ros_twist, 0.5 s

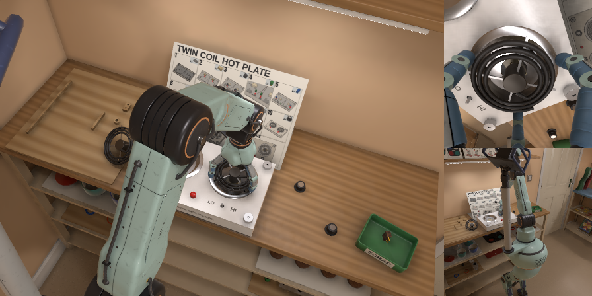R 435 -80 85, 1 1 -100, 50 -87 0, 120, tips 0 -72 147, 56 31 147, -60 34 147. Base. Camera -177 -218 1030, 57 17 -80, 35 -94 5

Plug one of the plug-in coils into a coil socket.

twist: {linear: {x: -0.001, y: 0.000, z: -0.014}, angular: {x: 0.00, y: 0.00, z: -0.02}}
gripper: {position: 0.105}
thumb: {thumb_x: 0.000, thumb_y: 0.000, thumb_z: 0.000}
index: {index_x: 0.000, index_y: 0.000, index_z: 0.000}
middle: {middle_x: 0.000, middle_y: 0.000, middle_z: 0.000}
cmd_vel: {linear: {x: 0.000, y: 0.000}, angular: {z: 0.000}}
